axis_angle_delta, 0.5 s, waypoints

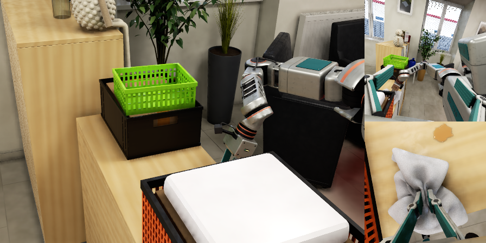R 554 -334 840, 40 -4 -92, -10 -99 0, 13. L 348 73 1329, -8 -99 -7, -100 8 -1, 144. Camera 1159 653 1662, -38 -80 -47, -91 41 4

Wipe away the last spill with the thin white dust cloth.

right position: 6.6 -5.7 -0.6; rotation: -0.06 -0.23 -0.97 4.7; gripper: 0.8
left position: 0.0 -0.1 0.0
